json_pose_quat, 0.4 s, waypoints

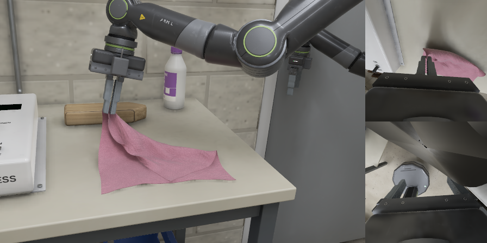R 325 -234 855, 0 0 -100, 0 -100 0, 110. L 600 476 927, 4 24 -97, -71 -67 -20, 4. Camera 129 1100 1207, 40 -84 -37, -89 -44 6
{"right": {"position": [0.325, -0.234, 0.855], "rotation": [0.001, 1.000, 0.000, -0.001], "gripper": 0.110}, "left": {"position": [0.600, 0.476, 0.927], "rotation": [0.120, -0.914, 0.388, 0.028], "gripper": 0.004}}

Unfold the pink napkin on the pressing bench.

{"left": {"position": [0.633, 0.444, 0.895], "rotation": [0.134, -0.912, 0.387, 0.033], "gripper": 0.007}}
